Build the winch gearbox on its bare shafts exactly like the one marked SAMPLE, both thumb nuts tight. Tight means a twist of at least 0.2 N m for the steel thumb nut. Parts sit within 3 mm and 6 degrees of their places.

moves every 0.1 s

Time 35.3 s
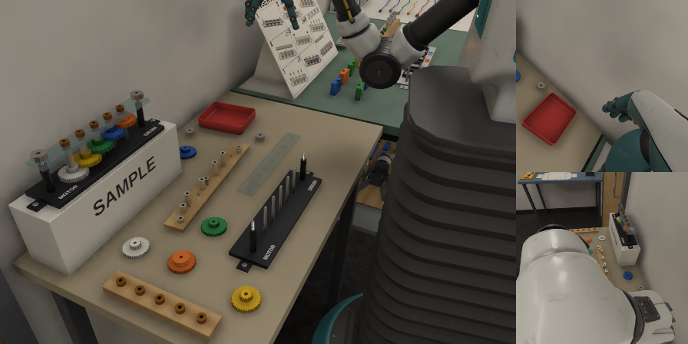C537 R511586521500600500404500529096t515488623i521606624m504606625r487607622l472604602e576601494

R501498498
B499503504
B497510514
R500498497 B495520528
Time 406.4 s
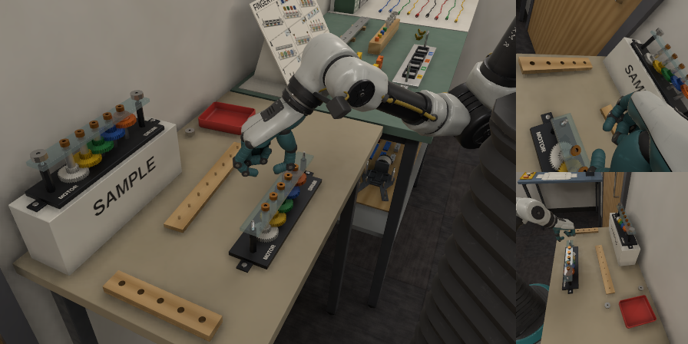C537 R505616404500600500402500480014t518527606i517567607m506543574r490540566l478539559e600598425

B498498502
B495493506
B490486512
B486479517
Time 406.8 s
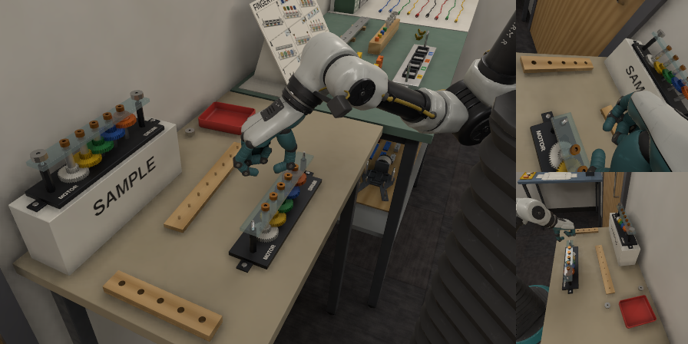C537 R505616404500600500403500478014t518527606i517567607m506543574r490540566l478539559e600598428

B482474521
B479470525
B477467527
B476465529
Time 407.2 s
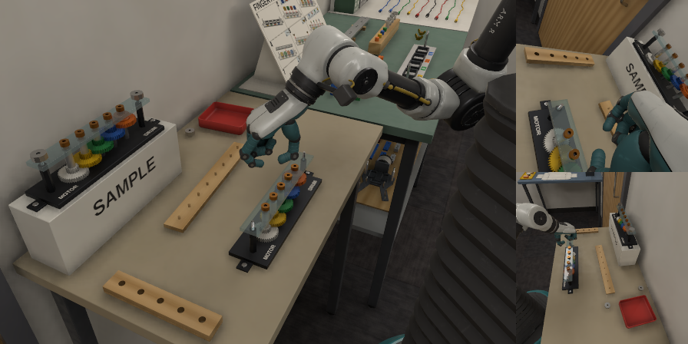C537 R508616412500600500404500470014t518527606i517567607m506543574r490540566l478539559e600598441

B477466529
B479468527
B480471524
B483476520
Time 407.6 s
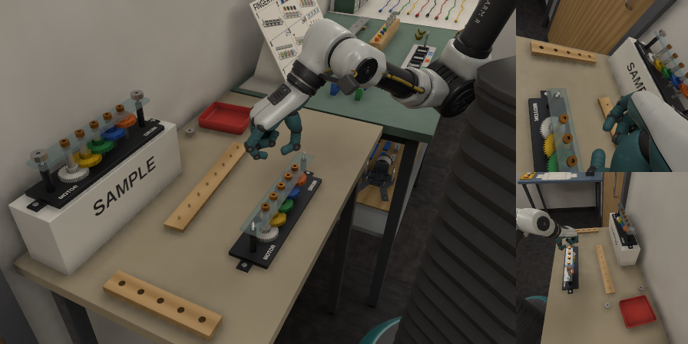C537 R509616418500600500407500463014t518527606i517567607m506543574r490540566l478539559e599598454

B487481515
B492488510
R499499497 B496495505
hold
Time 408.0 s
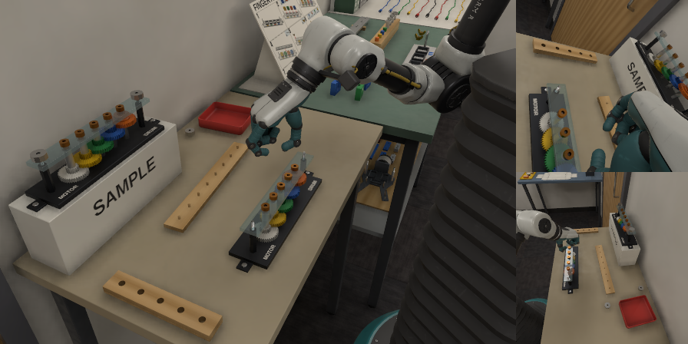C537 R509616420500600500408500461014t518527606i517567607m506543574r490540566l478539559e598598458

hold
hold
hold
hold
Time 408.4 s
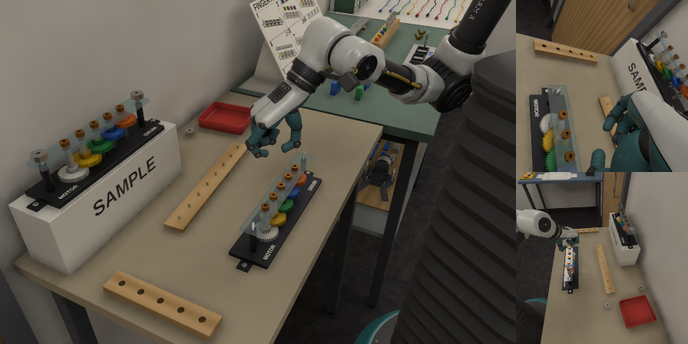C537 R509616419500600500408500461014t518527606i517567607m506543574r490540566l478539559e598598459

hold
hold
hold
hold
